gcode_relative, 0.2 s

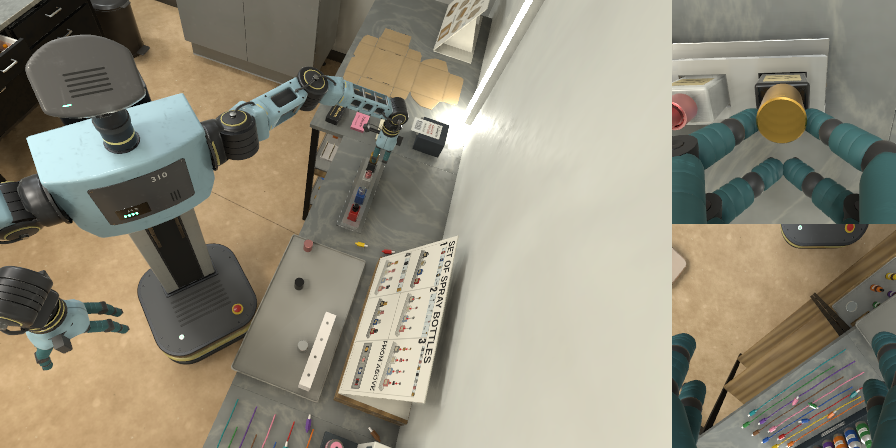R 357 -201 399, 0 0 -100, 0 100 0, 112, tips 19 -66 131, 19 66 131, -19 66 131, -19 -66 131. L 73 758 97, 1 -1 -100, -61 79 -1, 23, tips 19 18 132, 19 -21 131, -19 -8 127, -19 7 128. Base. Camera 711 15 1198, -37 35 -86, 51 85 13

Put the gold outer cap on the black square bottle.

T2 G91 G1 X0.0 Y0.0 Z0.0 A0.0 B0.0 C0.0 S7.3
T2 M100 (thumb) 0.0 -1.9 -1.4
T2 M100 (index) 0.0 4.1 -2.7
T2 M100 (middle) 0.0 4.1 -1.1
T2 M100 (ring) 0.0 -2.4 -1.8
